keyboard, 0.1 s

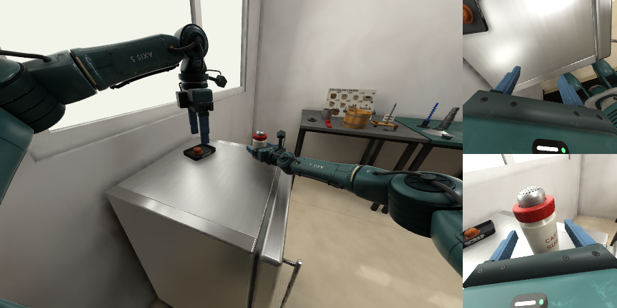R 126 304 638, -32 14 94, 95 0 33, 95. L -90 156 409, -1 100 -1, 50 0 -87, 75. Base. Camera 1208, 0 47 88, 100 0 0

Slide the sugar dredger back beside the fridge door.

R> d4 r3 s12
